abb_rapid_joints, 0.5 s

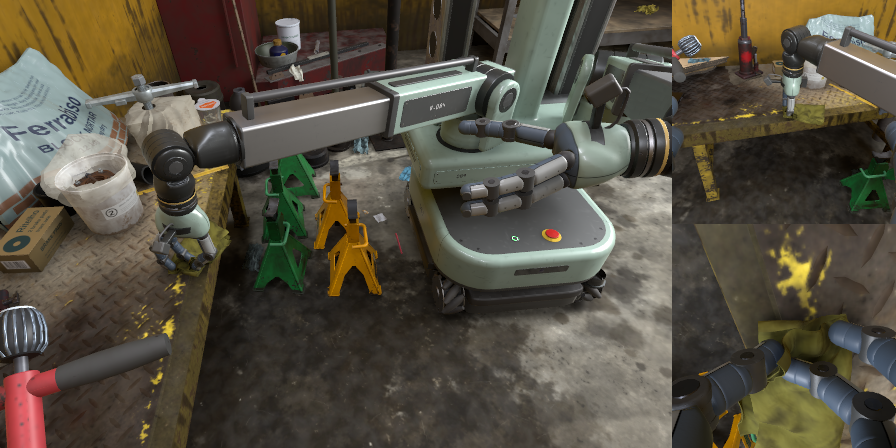R joints 60 98 275 -6 -91 42, 388 -803 466, -3 -15 -99, -22 -96 15, 12, tips 0 -9 145, 12 36 146, -12 4 144. L joints -29 106 244 76 -81 19, 540 -370 759, -27 -95 -18, -96 28 0, 126, tips 0 75 145, 12 -74 147, -12 -74 147. Torso joints 106. Camera 916 -546 1024, -73 3 -68, 8 100 -4
T_ROB_R: MoveAbsJ [59.9,97.6,275.4,-5.8,-91.2,42.2], vmax, fine, tool0;
T_ROB_R: g_MoveTo 11.6;
T_ROB_R: Set_thumb [0.0,-8.6,145.5];
T_ROB_R: Set_index [11.5,35.8,146.2];
T_ROB_R: Set_middle [-11.5,4.4,143.7];
T_ROB_L: MoveAbsJ [-29.0,106.4,243.6,76.5,-80.8,18.6], vmax, fine, tool0;
T_ROB_L: g_MoveTo 126.1;
T_ROB_L: Set_thumb [0.0,75.1,145.5];
T_ROB_L: Set_index [11.5,-74.1,146.5];
T_ROB_L: Set_middle [-11.5,-74.1,146.5];
Set_torso [106.1];

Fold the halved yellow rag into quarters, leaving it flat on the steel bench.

T_ROB_R: MoveAbsJ [60.9,97.7,271.3,-4.0,-91.5,34.4], vmax, fine, tool0;
T_ROB_R: g_MoveTo 9.7;
T_ROB_R: Set_thumb [0.0,-7.4,145.0];
T_ROB_R: Set_index [11.5,36.5,146.2];
T_ROB_R: Set_middle [-11.5,3.2,143.8];
